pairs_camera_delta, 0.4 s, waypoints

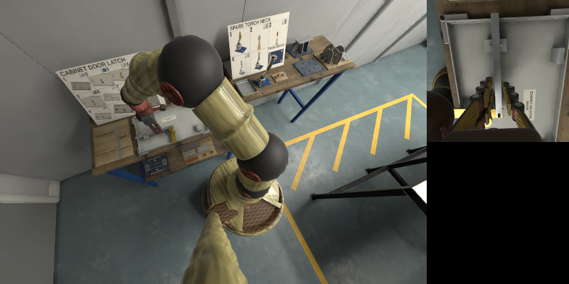R -310 -73 803, 0 39 92, -36 -86 36, 21. Base. Camera 755, 0 -40 -92

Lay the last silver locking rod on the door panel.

position x=-19 y=-9 z=-34 rotation rx=+1.4 ry=-0.8 rz=+8.6 | base forward=+0 left=+0 turn_left=+0.0
